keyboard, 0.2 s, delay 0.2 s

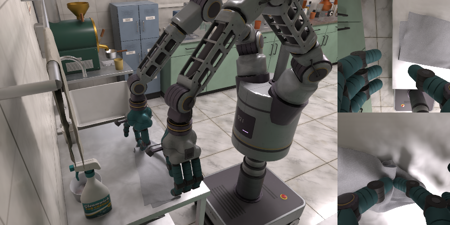R -148 798 997, -1 100 4, -49 -4 87, 0, tips 0 -17 232, 37 124 232, 0 10 236, -37 124 232. L 33 697 659, 0 100 -1, -43 0 90, 56, tips 0 46 232, 37 -38 235, 0 -38 235, -37 -38 235. Camera 1695, 0 52 86, 100 0 0

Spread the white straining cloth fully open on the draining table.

L> x7 thumb 0 -5 -1 index 0 2 0 middle 0 2 0 ring 0 2 0
